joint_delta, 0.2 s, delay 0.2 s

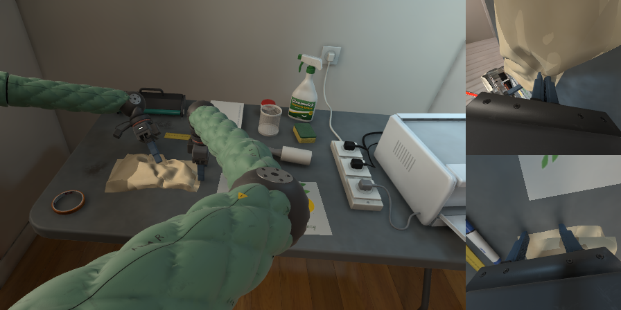R joints 72 -6 -99 58 78 -74 -67, 802 289 14, 0 0 -100, -72 -70 0, 60. L joints 37 61 -56 85 121 -67 -31, 715 418 19, -5 -77 -64, 50 53 -68, 2. Torso joints 685. Camera 348 -307 685, 55 55 -63, 74 -67 6

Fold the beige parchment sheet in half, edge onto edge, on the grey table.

R519519516545500476627500 L500500498501497501502498
